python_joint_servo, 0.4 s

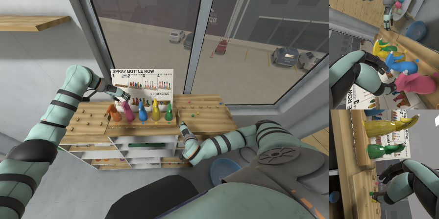R joints 27 60 -78 132 11 -120 110, 357 -280 81, 39 -56 -73, 92 17 36, 29, tips 13 19 104, 20 60 105, 5 60 105. L joints 64 19 -26 65 107 -102 -47, 564 17 229, 32 -13 -94, 37 93 0, 33, tips 12 -17 104, 18 -62 105, 4 -62 105. Torso joints 342. Base. Head -21 46. Camera 88 -31 631, 62 -25 -74, -36 -93 1
right.servo_j([0.478, 1.042, -1.353, 2.301, 0.191, -2.102, 1.919])
right.gripper.move(0.029)
right.move_thumb(0.013, 0.019, 0.104)
right.move_index(0.020, 0.060, 0.105)
right.move_middle(0.005, 0.060, 0.105)
left.servo_j([1.109, 0.325, -0.450, 1.135, 1.876, -1.783, -0.829])
left.gripper.move(0.033)
left.move_thumb(0.012, -0.017, 0.104)
left.move_index(0.018, -0.062, 0.105)
left.move_middle(0.004, -0.062, 0.105)
torso.move(0.342)
base.move(0.000, 0.000, 0.000)
head.move(-0.373, 0.800)

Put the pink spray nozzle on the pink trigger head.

right.servo_j([0.574, 1.185, -1.227, 2.140, 0.393, -1.749, 1.989])
right.move_thumb(0.013, 0.018, 0.104)
right.move_index(0.020, 0.061, 0.105)
right.move_middle(0.006, 0.061, 0.105)
left.servo_j([1.110, 0.324, -0.450, 1.132, 1.874, -1.782, -0.831])
left.move_index(0.018, -0.062, 0.106)
